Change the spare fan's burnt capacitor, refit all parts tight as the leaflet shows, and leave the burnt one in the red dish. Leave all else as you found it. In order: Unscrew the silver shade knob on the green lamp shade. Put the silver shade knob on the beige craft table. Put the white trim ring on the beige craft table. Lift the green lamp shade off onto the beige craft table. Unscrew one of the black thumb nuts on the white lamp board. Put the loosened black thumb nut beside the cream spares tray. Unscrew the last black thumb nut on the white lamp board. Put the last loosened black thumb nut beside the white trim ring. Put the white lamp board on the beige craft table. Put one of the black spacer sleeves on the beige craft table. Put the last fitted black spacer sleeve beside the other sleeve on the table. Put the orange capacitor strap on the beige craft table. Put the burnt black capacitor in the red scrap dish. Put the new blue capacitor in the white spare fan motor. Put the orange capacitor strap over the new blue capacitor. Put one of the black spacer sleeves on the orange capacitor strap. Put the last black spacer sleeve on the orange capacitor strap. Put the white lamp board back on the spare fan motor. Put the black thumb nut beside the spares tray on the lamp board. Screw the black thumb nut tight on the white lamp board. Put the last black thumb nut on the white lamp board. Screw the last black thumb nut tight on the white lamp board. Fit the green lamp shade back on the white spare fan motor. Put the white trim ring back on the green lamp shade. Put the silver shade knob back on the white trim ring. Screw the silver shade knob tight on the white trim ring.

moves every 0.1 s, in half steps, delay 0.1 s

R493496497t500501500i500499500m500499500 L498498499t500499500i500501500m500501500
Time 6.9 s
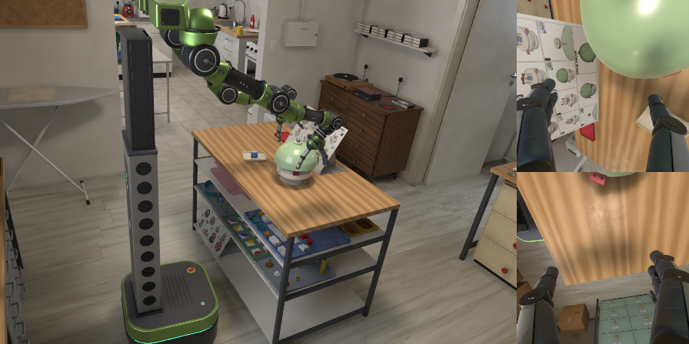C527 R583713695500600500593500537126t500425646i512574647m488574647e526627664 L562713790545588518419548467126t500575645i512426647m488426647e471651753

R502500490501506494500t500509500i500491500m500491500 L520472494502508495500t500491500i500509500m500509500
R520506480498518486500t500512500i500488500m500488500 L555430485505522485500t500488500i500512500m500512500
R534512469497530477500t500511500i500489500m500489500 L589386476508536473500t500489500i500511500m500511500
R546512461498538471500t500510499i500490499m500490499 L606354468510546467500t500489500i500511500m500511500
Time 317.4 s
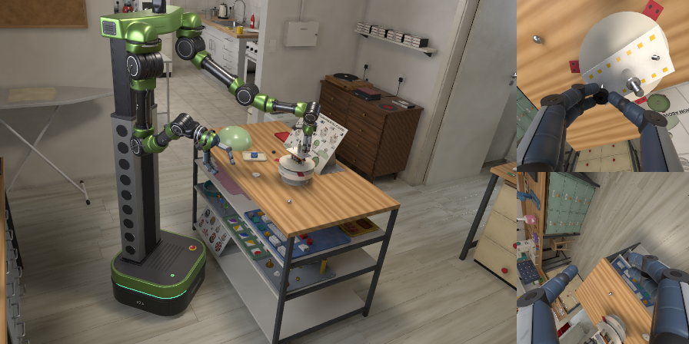C527 R480687623555578471425562522072t500455645i512544647m488544647e383702692 L580718749500600493503507600013t500515644i512487645m488484646e498655765

L492454502
L485414504500504500500
L461398510500518500500
L432408518500534500500
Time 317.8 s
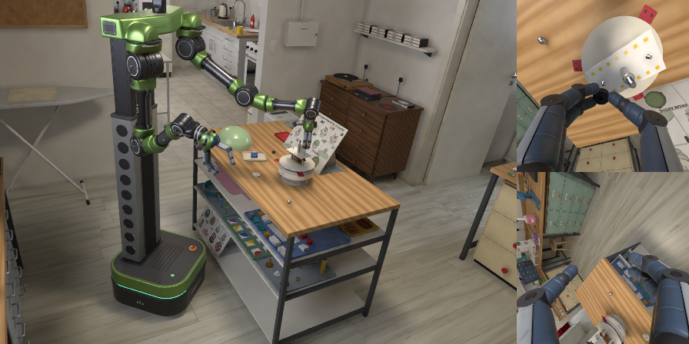C527 R480687623555578471425562522072t500455645i512544647m488544647e383702692 L580710749500600493504507600012t500515644i512487645m488484646e497656765

L405442525500546500500
L382496531501546502500
L366550535501538502500
L359592537501526502500
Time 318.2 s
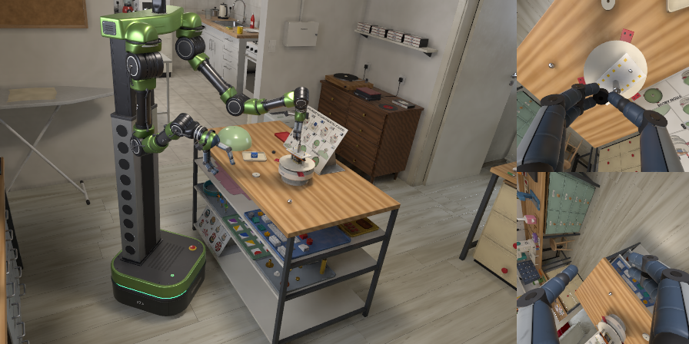C527 R480687623555578471425562522072t500455645i512544647m488544647e383702692 L566702752499600493526507596012t500515644i512487645m488484646e487671768

L359614539501518502500
L361622538501516502500
L365624537501518502500
L367624537500524500500t500485494m500515494
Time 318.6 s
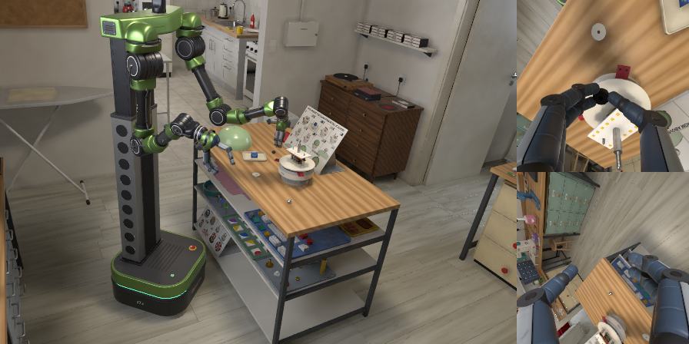C527 R480687623555578471425562522072t500455645i512544647m488544647e383702692 L544720758498600493536507593012t500515644i512487645m488484646e465689775

L367626537500528500500
L367628537500532500500
L375620535500530500500
L396600529498526501500
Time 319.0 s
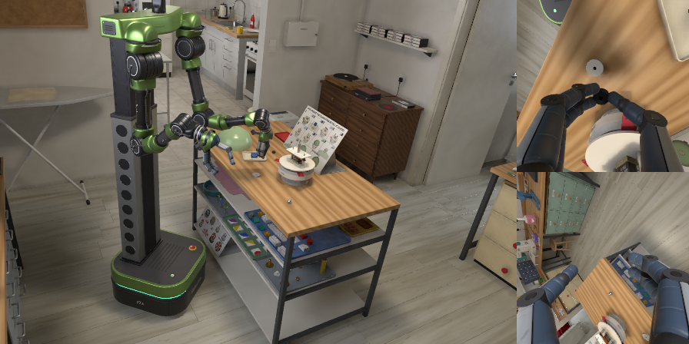C527 R480687623555578471425562522072t500455645i512544647m488544647e383702692 L523740764497600494550507586012t500515644i512487645m488484646e441700784

L417578522498520501500
L436560517498516501500
L450546513500512500500
L462534512500510500500
